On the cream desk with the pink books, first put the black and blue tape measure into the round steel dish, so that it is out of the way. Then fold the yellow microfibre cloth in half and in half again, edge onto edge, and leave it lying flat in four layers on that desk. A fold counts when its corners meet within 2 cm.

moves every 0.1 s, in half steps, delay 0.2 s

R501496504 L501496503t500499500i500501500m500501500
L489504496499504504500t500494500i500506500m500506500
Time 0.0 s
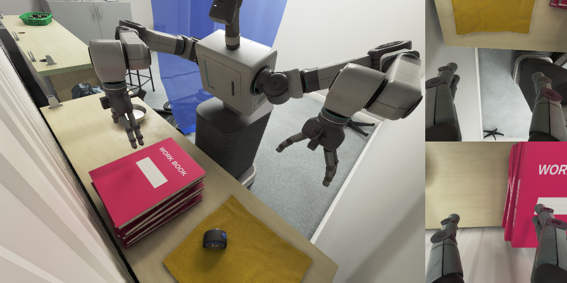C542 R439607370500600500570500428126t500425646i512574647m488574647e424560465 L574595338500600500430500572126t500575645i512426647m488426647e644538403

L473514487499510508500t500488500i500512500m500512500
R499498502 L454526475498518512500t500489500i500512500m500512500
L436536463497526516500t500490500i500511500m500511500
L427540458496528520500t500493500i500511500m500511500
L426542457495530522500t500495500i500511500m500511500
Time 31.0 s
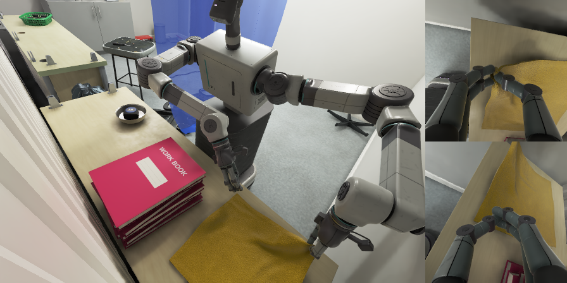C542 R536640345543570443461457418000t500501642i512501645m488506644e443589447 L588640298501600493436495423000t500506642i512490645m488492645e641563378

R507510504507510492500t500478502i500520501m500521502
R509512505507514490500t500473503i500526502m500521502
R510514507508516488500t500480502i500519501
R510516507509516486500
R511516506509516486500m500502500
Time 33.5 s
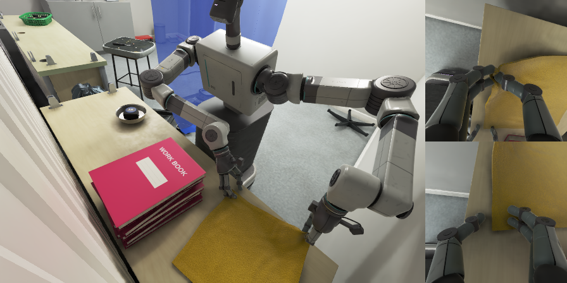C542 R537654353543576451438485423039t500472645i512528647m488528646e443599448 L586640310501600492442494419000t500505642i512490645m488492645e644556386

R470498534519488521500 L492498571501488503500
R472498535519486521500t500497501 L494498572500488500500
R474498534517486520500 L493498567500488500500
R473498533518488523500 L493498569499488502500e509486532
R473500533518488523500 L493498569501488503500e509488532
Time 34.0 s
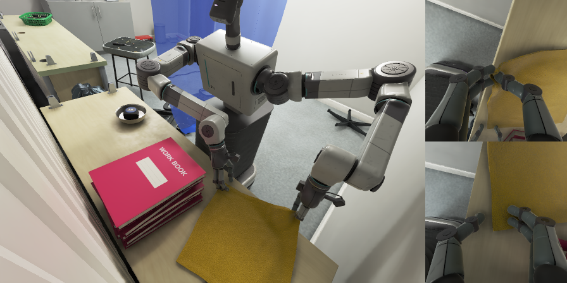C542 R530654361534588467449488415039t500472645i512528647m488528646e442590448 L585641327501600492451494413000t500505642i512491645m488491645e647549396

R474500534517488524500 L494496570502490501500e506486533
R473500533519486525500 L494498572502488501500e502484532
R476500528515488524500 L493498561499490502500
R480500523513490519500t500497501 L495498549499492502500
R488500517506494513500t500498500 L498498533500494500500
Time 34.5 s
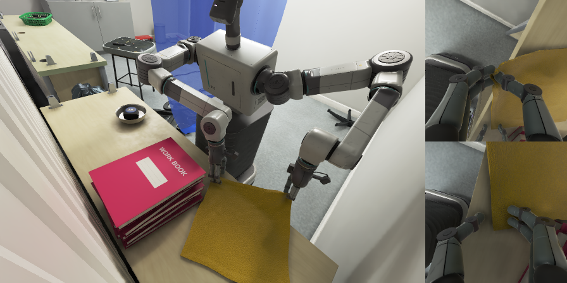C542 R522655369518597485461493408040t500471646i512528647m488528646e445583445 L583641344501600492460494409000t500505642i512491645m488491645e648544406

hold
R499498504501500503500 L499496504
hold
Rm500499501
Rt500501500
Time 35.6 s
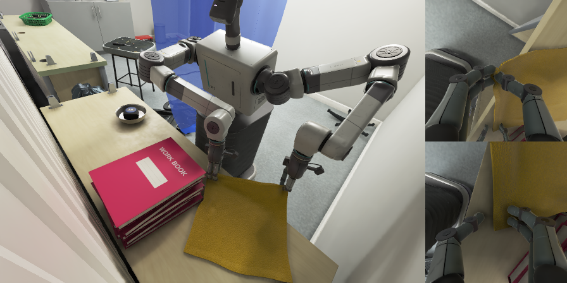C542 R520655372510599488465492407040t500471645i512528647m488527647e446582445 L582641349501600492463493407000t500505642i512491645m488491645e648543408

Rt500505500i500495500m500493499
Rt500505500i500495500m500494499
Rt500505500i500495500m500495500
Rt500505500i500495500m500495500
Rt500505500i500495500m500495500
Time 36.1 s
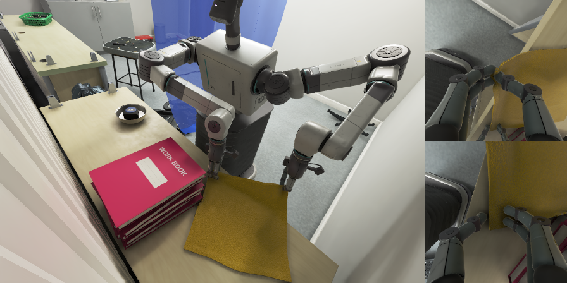C542 R520655372509599487465491407026t500476645i512520647m488518647e446581445 L582641349501600492463493407000t500505642i512491645m488491645e648543408

Rt500505500i500495500m500494500
Rt500505500i500495500m500494500
Rt500505500i500495500m500494500
Rt500505500i500495500m500494500
R501502504t500505500i500494500m500494500
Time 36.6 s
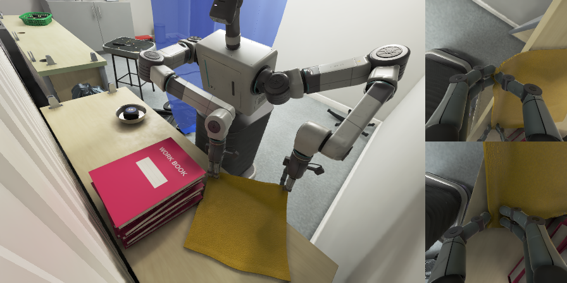C542 R520655371509599487465491407012t500483645i512513647m488513647e446581445 L582641349501600492463493407000t500505642i512491645m488491645e648543408

Rt500505500i500494500m500494500
Rt500505500i500494500m500499500
Rt500505500i500494499
Rt500506499i500493499m500501499
Rt500506499
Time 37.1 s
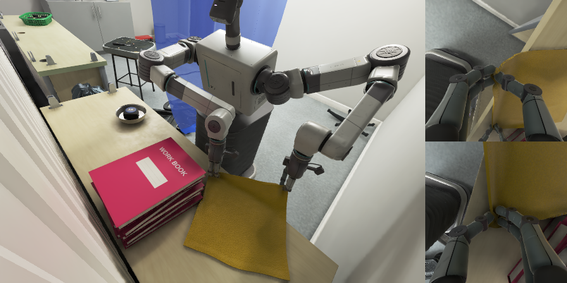C542 R520655371509599487465490407002t500489646i512506647m488510647e446581445 L582641349501600492463493407000t500505642i512491645m488491645e648543408

Rt500503499i500497499m500498500
Rt500512494i500489495m500490497
Rt500522487i500481489m500482492
Rt500529482i500476486m500477488
Rm500478489
Rt500527483
R499498504
R498486506e502490501
R498470508
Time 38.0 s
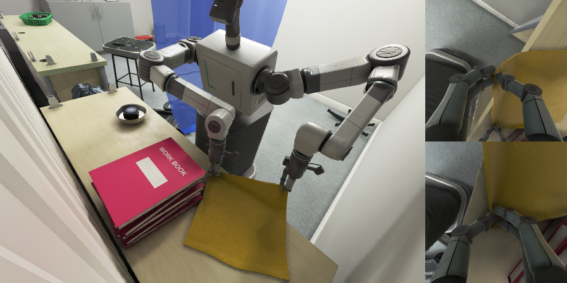C542 R520655372509599487465491407000t500492645i512504647m488508646e445581445 L582641349501600492463493407000t500505642i512491645m488491645e648543408

R498452508t500525485i500480489m500481491
R497446510t500519490i500484492m500486494
R495442509t500514494i500489495m500490496
R495448509t500513494
R498466506m500490496
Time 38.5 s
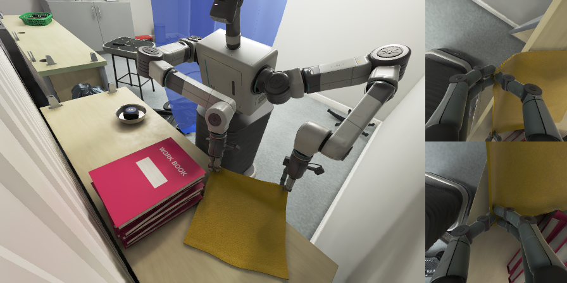C542 R520646373509599487465491407000t500492645i512504647m488508646e444576446 L582641349501600492463493407000t500505642i512491645m488491645e648543408

R501486504
hold
hold
hold
hold
Le512528495
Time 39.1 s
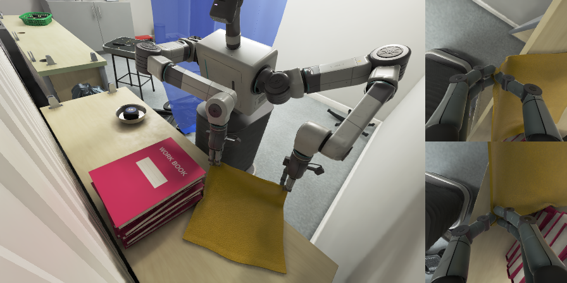C542 R519640374509599487465491407000t500491646i512504647m488508646e443574447 L582641349501600492463493407000t500505642i512491645m488491645e648543408

Re503496497 Le522552497
Le525562495
Le523562493
Le521560492
Le517560493
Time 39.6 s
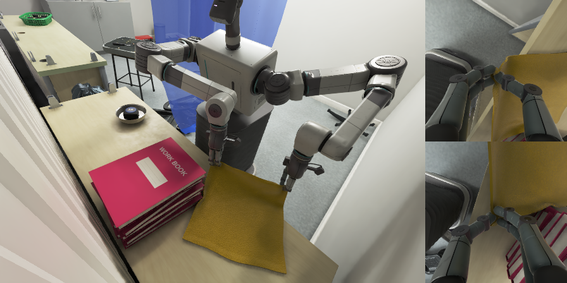C542 R519641374509599487465491407000t500491646i512504647m488508646e443574447 L582641349501600492463493407000t500505642i512491645m488491645e653554409

Le513558492
Le513560492
Le511558493
Le507558492
Le504558493
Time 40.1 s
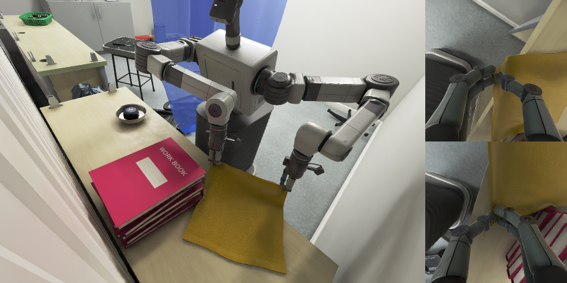C542 R519640374509599487465491407000t500491646i512504647m488508646e443573447 L582641349501600492463493407000t500505642i512491645m488491645e657569409

R499496502 Le502548492
hold
hold
hold
hold
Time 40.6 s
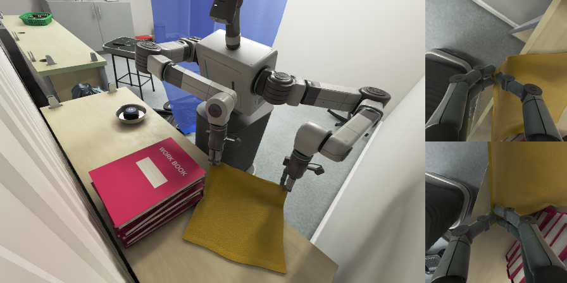C542 R519640373509599487465491407000t500491646i512504647m488508646e443574447 L582641349501600492463493407000t500505642i512491645m488491645e658578409

R501472503500502500500 L500470500500502506500
R501444503 L499442497502504513500e503512511
R503420505497504501500 L497418497502504520500e504518514
R502410507497506501500 L495408496501506521500e502518507
R501404504498506499500 L496404494501506521500e500514500
R499406504498504499500 L496406494501506521500e498514493
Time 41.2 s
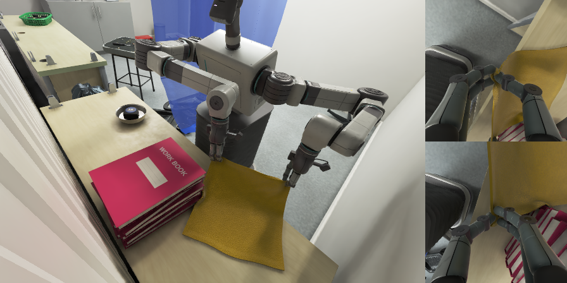C542 R520629374508599486463490408000t500491646i512504647m488508646e443567448 L581629348491599494462491408000t500505642i512491645m488492645e659581412

R496406505498504499500 L495406496501504521500m500517492e496512486
R493402508498504499500 L492404498503504522500e495508477
R491396510498506499500 L490398499503506522500e493504468
R486398512497504501500 L484398503504506520500e490502459
R476394517497504501500 L474394510504504520500e486496451
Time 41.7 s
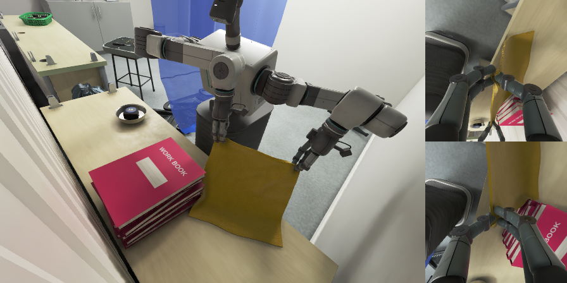C542 R519607374508598484459489409000t500491646i512504647m488508646e444559450 L580607347474596496460485410000t500506642i512491645m488492645e659584411

R464398526496504501500 L462398519507502519500e482490444
R446404537496502501500 L446408531510502516500e482488439
R434422548496500501500 L433422546511502512500e475486433
R421440557495500503500 L421440557510502507500e473484435
R413456560495500503500 L415454563509502505500e467484433
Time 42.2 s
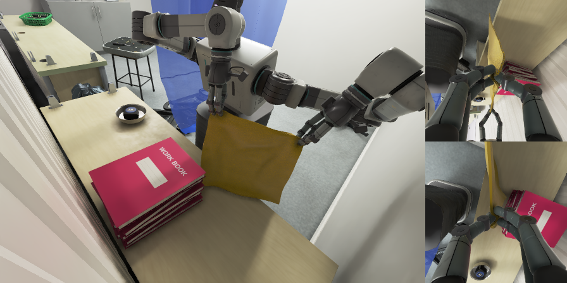C542 R511582379507598480456485411000t500492646i512504647m488508646e440549456 L571582350458591502459483410000t500506642i512491645m488492645e655582399

R411470562497498503500 L414470565510500501500e460486428
R410476559497496501500 L413478567511498499500e453486424
R406484556497494503500 L413484569511496499500e440488418
R403488555497492503500 L410486570511494497500
R399492552497490503500 L408490571510492495500
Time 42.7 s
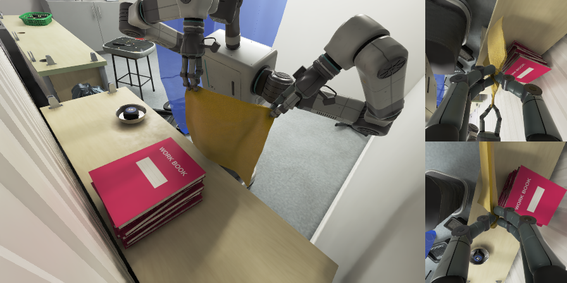C542 R487571395506597476458481411000t500492646i512504647m488508646e420549476 L548571367456589510460491409000t500506642i512491645m488492645e643578376

R397492545496490505500 L406492571511490493500
R398494537496486505500 L409494567511488493500
R396492530496484507500 L407494569511486493500
R395494521496480507500e475526553 L408494565509482490500e359476436
R393494512495478509500 L406492564508478488500
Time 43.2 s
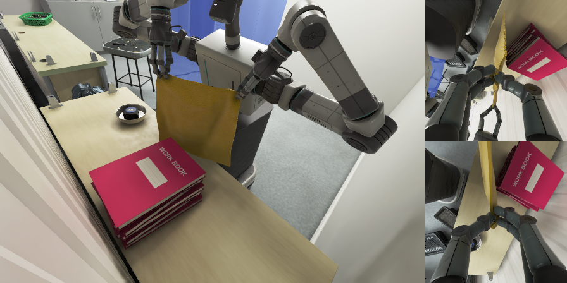C542 R461570405505596473469476408000t500492646i512504647m488508646e408557494 L524570384460590515468501405000t500505642i512491645m488492645e613575352

R392494503495476509500 L403492559508476488500
R391494494494476511500 L400494556506474487500
R392494484494476511500 L399494547504474487500m500518491
R394496478494476511500 L397494540502474488500
R393498472494478511500e499510497 L394496529498476487500
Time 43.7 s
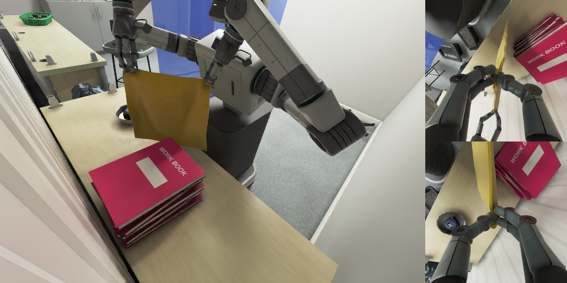C542 R433569406504595469490470405000t500492646i512504647m488508646e404563502 L499569399468594514488510401000t500505642i512492645m488492645e576565345

R395500468493482510500 L392500516494480486500e394454529
R400502466493488508500t500515493i500488494m500489495 L398504497490486486500e418446534
R408510466494494504500t500518491i500485493m500487494 L406510480487490487500e433454533
R422516467495500503500t500520489i500483491m500485493 L420516468485496489500e446466531
R433522466493502502500t500519490i500484492 L431522461485500489500e457470528
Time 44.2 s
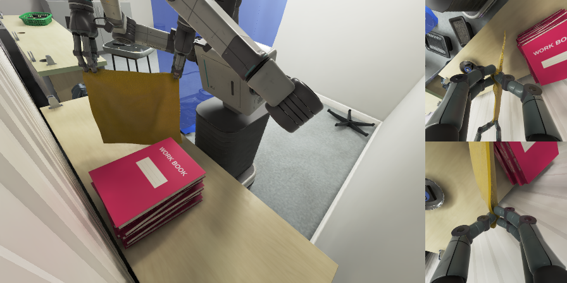C542 R405570398503594466507465406000t500492646i512504647m488508646e404565500 L472570403479598505506506400000t500505642i512492645m488492645e551552352

R443530469495504503500t500514493i500487494m500489495 L442528458486502491500e464484522
R448534473495504503500t500513494i500489495m500490496 L450532461488504492500e463498517
R457542484496504501500 L457542471488504492500e460510514
R462546500498504499500 L464546488488502492500e459510516
R478542531500504500500 L477546524491502495500e463508516
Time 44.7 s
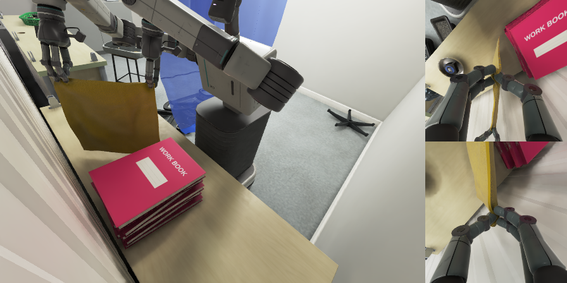C542 R388578389502592462505462408000t500492645i512504647m488508647e405569496 L455578393490599493505494400000t500505642i512492645m488492645e540548358

R492542556504502501500 L491542554495500496500
R501536570504500501500 L499536569496500499500
R501538568504500499500t500516492i500486493m500488494 L503538570497500497500
R500540565504500499500t500513493i500488494m500490495 L501540568
R499540567506500500500 L499542569499500497500
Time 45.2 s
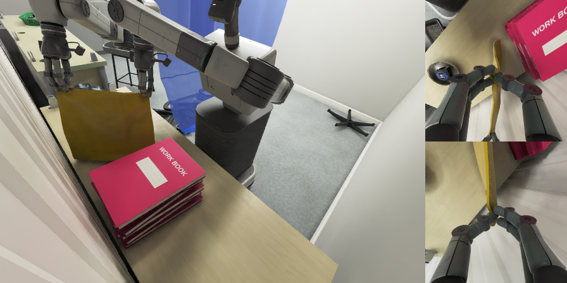C542 R384588398501593463504463407000t500492646i512504647m488508647e402574506 L450588401494599487504487401000t500505642i512492645m488492645e533549362

R499540567506500500500m500490496 L499540567497500497500
R501538570506500500500t500515493i500487494m500489495 L501540570
R501538568t500514494i500489495m500490496 L501538568498498499500
R502538566506498500500 L501540568499498497500
R499540567 L501542568497500497500
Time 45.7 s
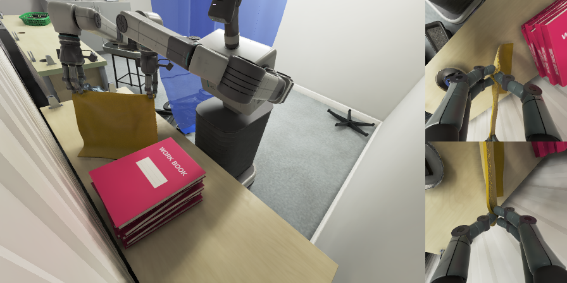C542 R383600417501595467503467406000t500492645i512504647m488508646e400581526 L449600420497599485504485401000t500505642i512492645m488492645e522552369

R499538567506500500500 L499540567497500497500
R499534561i500488494e509504551 L499534561m500517492
R501526549504500499500 L501526549498500499500
R502514528 L504514527
L503504509500500500500
